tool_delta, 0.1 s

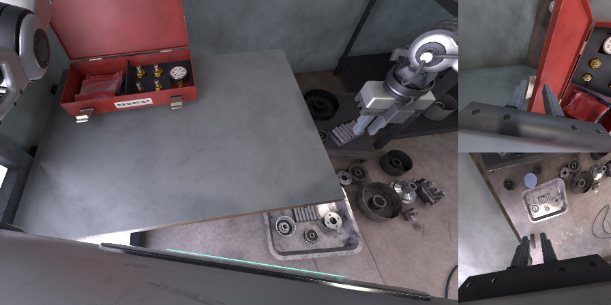R 313 414 302, 0 100 0, 100 0 -2, 24. L -304 268 641, -7 86 51, 16 52 -84, 34. Base. Head 8 60. Camera 495, 0 87 50, 100 0 0

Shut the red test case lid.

R500500500 L500499506500500500500 B500500500
